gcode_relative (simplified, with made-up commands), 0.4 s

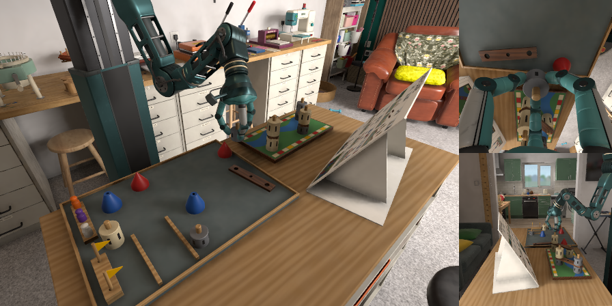R 495 -19 128, 1 -1 -100, -74 67 -1, 34, tips 0 -25 152, 23 13 152, -22 13 152. Base. Camera 829 -546 470, -47 68 -56, 83 56 -2

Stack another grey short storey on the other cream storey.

G91 G1 X-7.7 Y115.0 Z9.0 A0.0 B0.0 C2.2 S20.0
